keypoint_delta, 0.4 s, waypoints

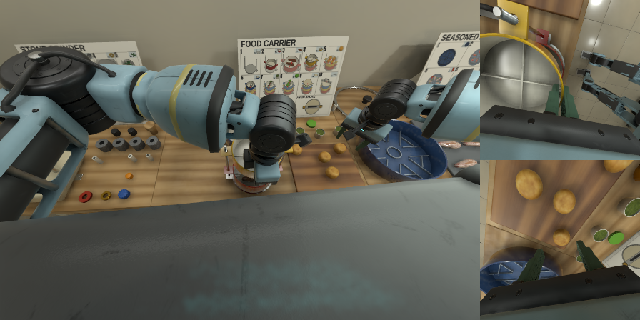R 390 461 344, 14 98 15, -72 0 70, 63. L 53 401 184, 0 100 4, 6 4 -100, 7. Base. Head -6 60. Camera 553, 0 87 50, 100 0 0

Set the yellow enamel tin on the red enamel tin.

R501501501499499500499499500 L501542502499499500500501488 B500500500 E501500
